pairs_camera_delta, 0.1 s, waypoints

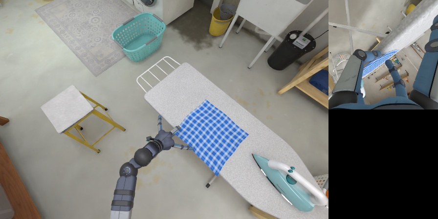R 63 113 770, 59 -31 74, 42 -67 -62, 20, tips 0 -18 147, 115 0 129, 0 18 147, -114 0 129. Base. Camera 1653, 0 -36 -93

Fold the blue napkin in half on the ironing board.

position x=+4 y=+6 z=+3 rotation rx=+0.3 ry=-0.2 rz=+0.1 grip=-4 thumb thumb_x=+0 thumb_y=+3 thumb_z=+0 index index_x=-1 index_y=+0 index_z=+1 middle middle_x=+0 middle_y=-3 middle_z=+0 ring ring_x=+0 ring_y=+0 ring_z=+0
